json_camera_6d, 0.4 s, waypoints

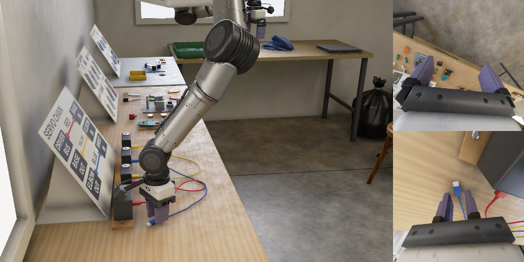R -103 222 1150, 0 93 37, -62 -29 73, 27. L 242 -414 1841, 0 93 37, 46 33 -82, 94. Base. Camera 1475, 0 -93 -37
{"right": {"position": [-0.103, 0.222, 1.150], "rotation": [-0.788, 0.229, -0.572, -0.616, -0.293, 0.731], "gripper": 0.027}, "left": {"position": [0.242, -0.414, 1.841], "rotation": [0.887, -0.169, 0.430, 0.462, 0.328, -0.824], "gripper": 0.094}, "base": [0.000, 0.000, 0.000]}

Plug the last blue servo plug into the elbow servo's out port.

{"right": {"position": [-0.103, 0.232, 1.154], "rotation": [-0.789, 0.227, -0.570, -0.614, -0.294, 0.732], "gripper": 0.020}, "left": {"position": [0.242, -0.414, 1.841], "rotation": [0.887, -0.169, 0.430, 0.462, 0.328, -0.824], "gripper": 0.094}, "base": [0.000, 0.000, 0.000]}
